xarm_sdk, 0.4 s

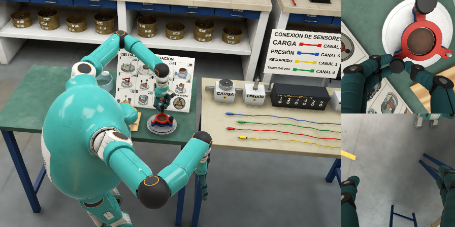R 297 -383 162, 0 0 -100, 0 100 0, 126, tips 0 -75 146, 12 74 147, -12 74 147. L 395 167 86, 3 -1 -100, -91 -42 -2, 16, tips 0 17 145, 12 -17 147, -12 -16 146. Base. Camera -185 -1083 1260, 34 67 -66, 91 -42 4
right.set_servo_cartesian([296.6, -382.7, 161.7, 179.9, -0.2, -179.9])
right.set_gripper_position(850)
right.move_thumb(0.0, -74.9, 145.6)
right.move_index(11.5, 73.7, 146.7)
right.move_middle(-11.5, 73.7, 146.7)
left.set_servo_cartesian([394.6, 167.0, 86.4, -178.8, -1.0, -64.9])
left.set_gripper_position(111)
left.move_thumb(0.0, 17.2, 145.1)
left.move_index(11.5, -16.9, 146.5)
left.move_middle(-11.5, -15.8, 146.0)
base.move(0.0, 0.0, 0.0)

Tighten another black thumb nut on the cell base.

right.set_servo_cartesian([296.8, -382.9, 161.7, 179.9, -0.2, -179.9])
right.move_index(11.5, 73.6, 146.8)
right.move_middle(-11.5, 73.6, 146.8)
left.set_servo_cartesian([395.1, 167.9, 86.2, -179.2, -1.0, -105.7])
left.set_gripper_position(10)
left.move_thumb(0.0, 10.6, 142.9)
left.move_index(11.5, -10.9, 145.0)
left.move_middle(-11.5, -11.0, 144.4)
base.move(-0.1, -0.1, 0.0)
